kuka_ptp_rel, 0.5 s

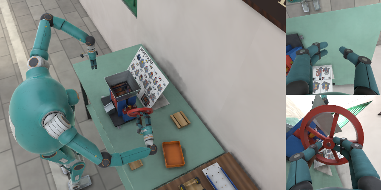R joints 38 39 -7 58 145 -85 -61, 532 -236 191, 18 95 26, 53 -32 79, 28, tips 0 -39 145, 12 6 146, -12 6 146. L joints 124 86 -125 115 -75 63 121, 407 338 172, 0 0 -100, 17 99 0, 30, tips 0 24 145, 12 -22 146, -12 -23 146. Torso joints 471. Base. Camera 53 -1087 1581, 31 55 -77, 89 -45 4

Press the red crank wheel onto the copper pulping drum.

R: PTP_REL {A1 -2.24, A2 -3.73, A3 4.31, A4 2.39, A5 -0.96, A6 2.03, A7 0.33}
R: GRIP(14.3)
L: PTP_REL {A1 0.35, A2 0.24, A3 0.08, A4 0.16, A5 -0.04, A6 0.23, A7 0.08}
SET_torso({t1 -0.9})
